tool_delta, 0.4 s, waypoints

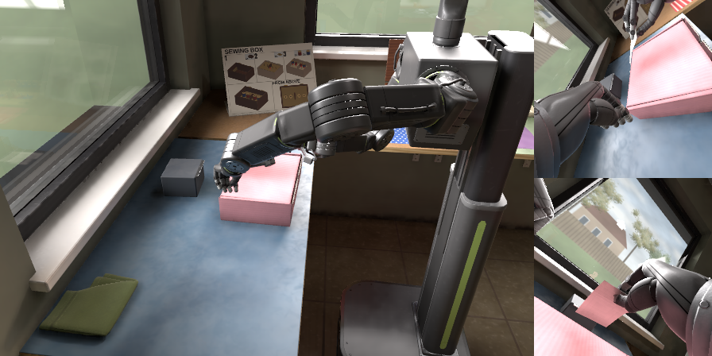R -35 571 1122, -84 53 14, -53 -85 9, 0, tips 13 33 104, 18 40 105, 3 42 102, -10 42 101, -23 41 91. L -94 606 931, -3 100 8, 34 9 -94, 0, tips 11 -56 95, 17 -34 102, 3 -39 102, -10 -42 102, -23 -44 91. Base. Camera 753, -1 52 85, 100 1 0

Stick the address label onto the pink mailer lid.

R502475470500499501500t505514494i498488494m501495498l499501500 L500500500t506486490i498512493m501503498r500500500l500500500 B500500500
